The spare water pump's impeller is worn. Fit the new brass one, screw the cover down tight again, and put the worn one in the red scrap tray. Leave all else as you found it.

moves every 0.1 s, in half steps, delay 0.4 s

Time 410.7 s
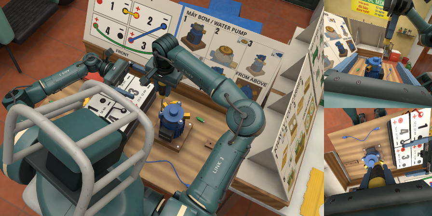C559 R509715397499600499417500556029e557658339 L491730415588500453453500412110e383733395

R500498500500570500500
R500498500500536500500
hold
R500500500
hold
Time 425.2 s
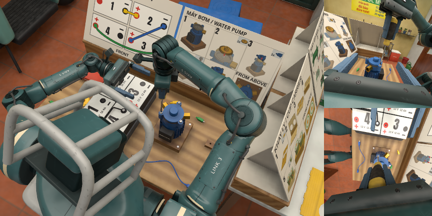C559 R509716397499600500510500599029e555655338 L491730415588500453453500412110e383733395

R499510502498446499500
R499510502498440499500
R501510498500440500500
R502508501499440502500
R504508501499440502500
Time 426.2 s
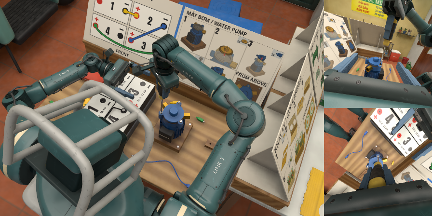C559 R509716397499600499447500585029e557660340 L491730415588500453453500412110e383733395

R500510500500440500500
R504508501499440502500
R499508502498440499500
R502508501500440500500
R500510500500440500500
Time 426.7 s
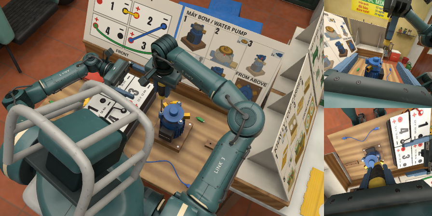C559 R509716397500600499411501546029e558663341 L490730415588500453453500412110e383733395

R500510500500440500500
R502508501500440500500
R502508501500440500500
R500510500500440500500
R502510501500440500500
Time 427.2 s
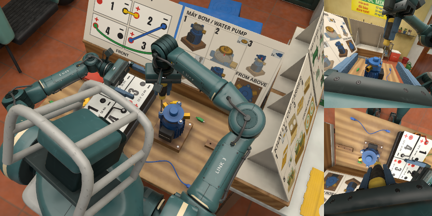C559 R509716397500600499400500493029e559666342 L490730415588500453453500412110e383733395

R499510502498440499500
R499508502498440499500
R501508498500440500500
R504510501499440502500
R504510499499440502500
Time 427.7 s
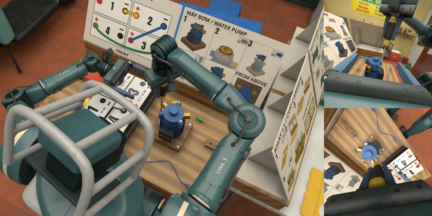C559 R509716397501600500418501443029e560669343 L490730415588500453453500412110e383733395

R499508502498440499500
R499510502498440499500
R502510501500440500500
R500508500500440500500
R500508500500440500500
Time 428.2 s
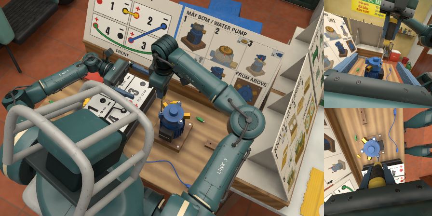C559 R509716397501600500464501407029e560672343 L490730415588500453453500412110e383733395

R502510499500440500500
R501510498500440500500
R499510502498440499500
R499508502498440499500
R499510502498440499500
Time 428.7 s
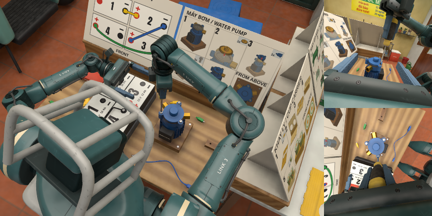C559 R509716397501600501513500401029e560673344 L491730415588500453453500412110e383733395

R501510498500440500500
R501510498500440500500
R501508502498440501500
R504508501498440501500
R501510498500440500500
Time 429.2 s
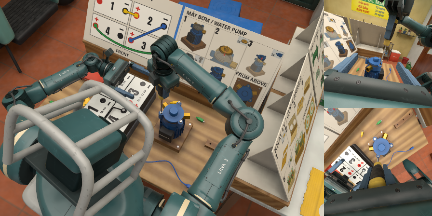C559 R509716397501600501562500421029e560675345 L490730415588500453453500412110e383733395

R501510498500440500500
R499510502498440499500
R499504502498456499500
R500498500
R500498500500500500500
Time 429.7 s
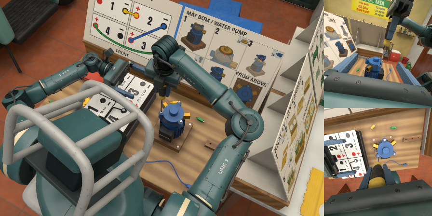C559 R509716397500600502594501465029e561678345 L490730415588500453453500412110e383733395

R500498500500508500500
R500496500500508500500
hold
R502494499
R500494500
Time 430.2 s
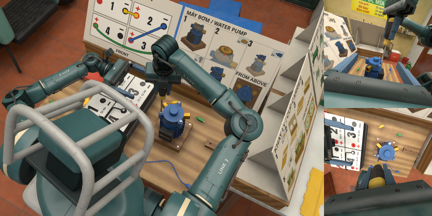C559 R509716397500600501600500492029e561678345 L491730415588500453453500412110e383733395

R500496500
hold
hold
hold
hold
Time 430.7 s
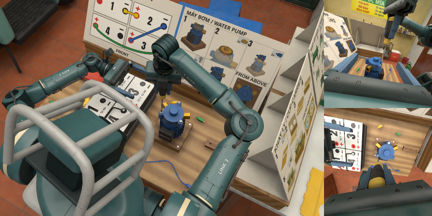C559 R509715397500600501599500490029e561678345 L491730415588500453453500412110e383733395

hold
Re499490498
R500500500500520500500e500476494
R500498500500554500500
R500498500500578500500
R500500500500584500500
R499500502500586500500
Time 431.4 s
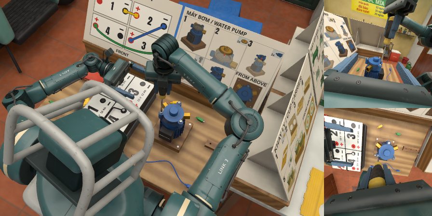C559 R509715397500600501599500488029e561677345 L491730415588500453453500412110e383733395

R498500501500588500500e497484495
R500500500500586500500
R500498500500586500500
R501498498502588501500
R501500498502588501500
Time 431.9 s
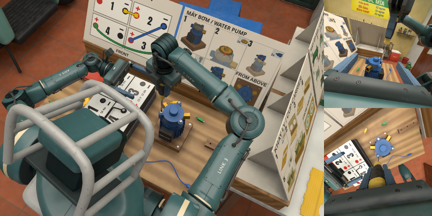C559 R509715397501600501567500426029e560673344 L491730415588500453453500412110e383733395

R501500498500586500500
R500500500500586500500
R500500500500586500500e495482495
R500500500500586500500
R500498500500588500500
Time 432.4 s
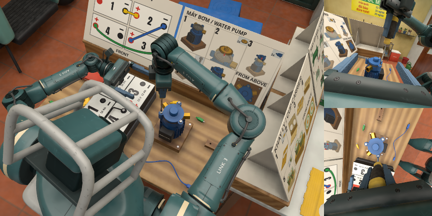C559 R509715397501600500493501400029e560669343 L491730415588500453453500412110e383733395

R500498500500588500500
R500500500500588500500
R500500500500586500500
R498500499500586500500
R500500500500586500500
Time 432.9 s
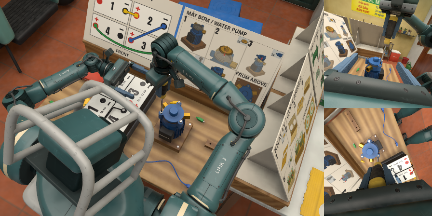C559 R509715397501600499423500436029e559665342 L491730415588500453453500412110e383733395

R500498500500568500500e496480493
R500500500500534500500
hold
R500500500
hold
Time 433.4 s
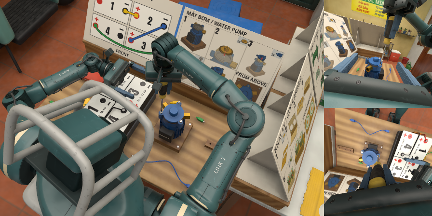C559 R509715397500600499400500509029e558662341 L491730415588500453453500412110e383733395

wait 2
R500502500
R500504500
R500506500
R500504500
R500504500
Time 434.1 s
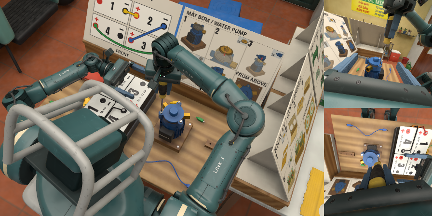C559 R509715397500600499401500517029e557660340 L491730415588500453453500412110e383733395

R500506500
R500506500
R500506500
hold
hold
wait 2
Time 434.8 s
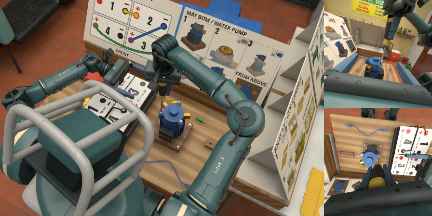C559 R509716397500600499401500517029e557661340 L490730415588500453453500412110e383733395

hold
hold
R500508500
hold
R500508500500488500500
R500508500500468500500
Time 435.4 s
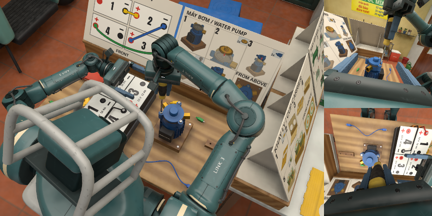C559 R509716397500600499401500517029e557661340 L490730415588500453453500412110e383733395

R500508500500452500500
R500510500500446500500
R500510500500444500500
R500508500500444500500
R501508502498444501500
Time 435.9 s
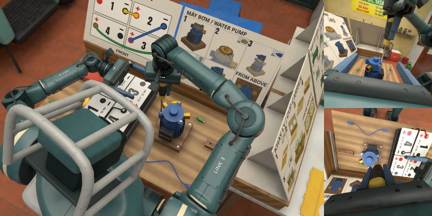C559 R509716397500600499400500507029e558661340 L490730415588500453453500412110e383733395

R503508503498444501500
R500510500500444500500
R500510500500446500500
R500508500500444500500
R500508500500444500500
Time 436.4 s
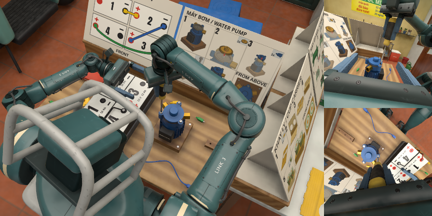C559 R509716397501600499409501458029e558664341 L490730415588500453453500412110e383733395

R500510500500444500500
R504508501499446502500
R501508502498446501500
R499510502498444499500
R500510500500444500500
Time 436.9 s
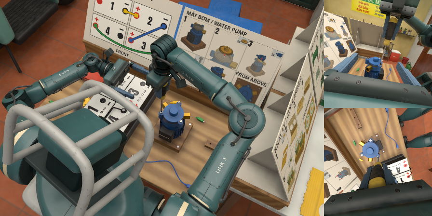C559 R509716397502600500445501417029e559667342 L490730415588500453453500412110e383733395

R500508500500444500500
R500508500500444500500
R500508500500444500500
R504510501499444502500
R504510501499446502500
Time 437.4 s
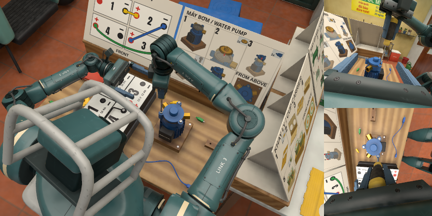C559 R509716397501600500487500401029e560670343 L490730415588500453453500412110e383733395

R499510502498446499500
R498508501499444498500
R500508500500444500500
R502510501499446502500
R501510498500446500500
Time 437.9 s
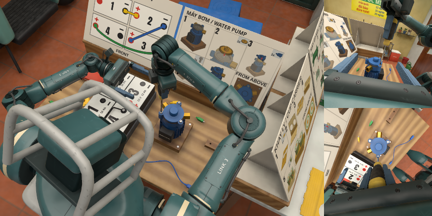C559 R509716397500600501540501408029e560672344 L491730415588500453453500412110e383733395

R500510500500444500500
R499508502498444499500
R499508502498444499500
R501510498500444500500
R501510498500444500500
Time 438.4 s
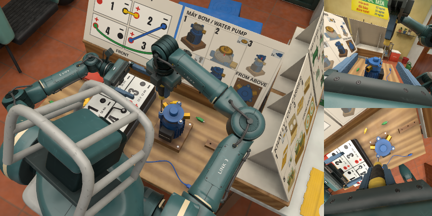C559 R509716397501600502579500439029e561674344 L490730415588500453453500412110e383733395

R500504500498458499500
R502498501498484499500
R504498501498502501500
R501498498500508500500
R499498498501508498500
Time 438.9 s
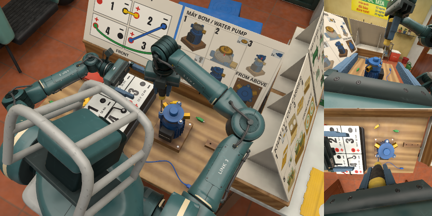C559 R509716397500600502599500484029e561676345 L491730415588500453453500412110e383733395

R498496499
R500494500
R500494500
hold
R500498500
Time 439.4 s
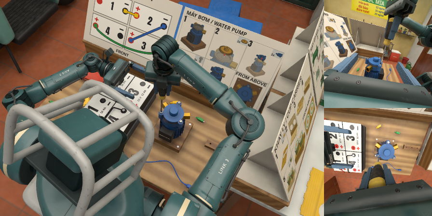C559 R509716397500600502599500483029e561676344 L491730415588500453453500412110e383733395

hold
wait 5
R502500501499520502500
R502500501499556502500
R500500500500584500500
R501498498500592500500
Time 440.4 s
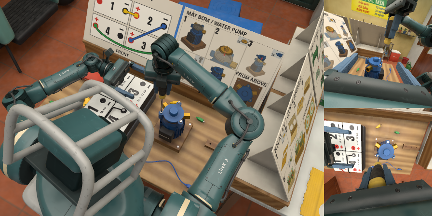C559 R509715397500600501598500483029e561675344 L491730415588500453453500412110e383733395

R501500498500592500500
R500500500500592500500
R498500501500592500500
R498500499500592500500
R500500500500592500500
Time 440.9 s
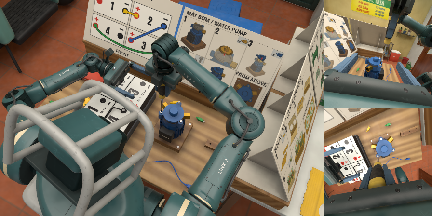C559 R509715397500600501571500429029e561674344 L490730415588500453453500412110e383733395

R502498501500592500500e497482495
R500498500500592500500
R500498500500592500500
R500500500500592500500
R500500500500594500500
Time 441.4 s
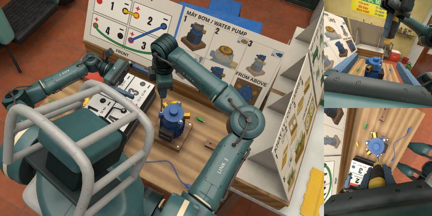C559 R509715397501600500502500400029e560671343 L491730415588500453453500412110e383733395

R500500500500594500500
R500500500500592500500
R500500500500592500500e496478493
R500500500500592500500
R498498499501594498500
